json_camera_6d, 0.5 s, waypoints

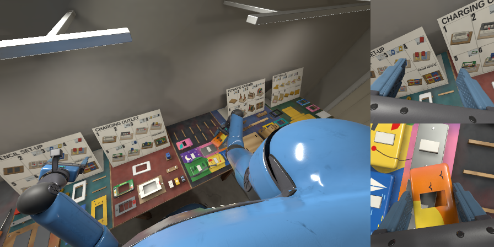R 259 115 928, -38 78 51, -69 -60 40, 69. L -487 155 532, -42 -20 89, 86 24 46, 86. Base. Camera 853, 0 -64 -77
{"right": {"position": [0.259, 0.115, 0.928], "rotation": [-0.618, 0.197, -0.761, -0.690, -0.600, 0.405], "gripper": 0.069}, "left": {"position": [-0.487, 0.155, 0.532], "rotation": [0.310, -0.948, -0.073, 0.855, 0.244, 0.457], "gripper": 0.086}, "base": [0.000, 0.000, 0.000]}

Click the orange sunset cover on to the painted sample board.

{"right": {"position": [0.294, 0.135, 0.935], "rotation": [-0.753, -0.093, -0.651, -0.414, -0.702, 0.579], "gripper": 0.056}, "left": {"position": [-0.487, 0.156, 0.532], "rotation": [0.316, -0.946, -0.072, 0.854, 0.250, 0.456], "gripper": 0.086}, "base": [0.000, 0.000, 0.000]}
